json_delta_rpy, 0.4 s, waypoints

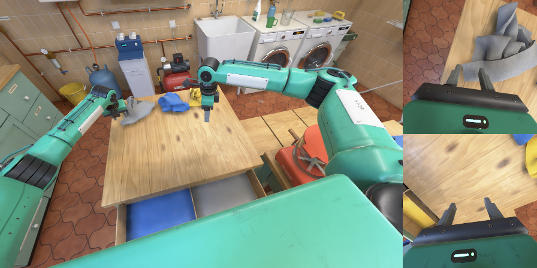R 615 -192 977, 0 0 -100, 94 -34 0, 70. L 826 237 872, 35 6 -93, 15 -99 -1, 44. Base. Camera 130 -22 1474, 59 -17 -78, -28 -96 0

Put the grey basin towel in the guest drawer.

{"right": {"position": {"x": -0.1, "y": 0.0, "z": 0.1}, "rotation": {"roll": 0.0, "pitch": -0.1, "yaw": 0.0}}, "left": {"position": {"x": -11.4, "y": -6.2, "z": 2.2}, "rotation": {"roll": 11.4, "pitch": 3.6, "yaw": -24.5}}, "base": {"forward": 0.2, "left": -0.1, "turn_left": 0.0}}
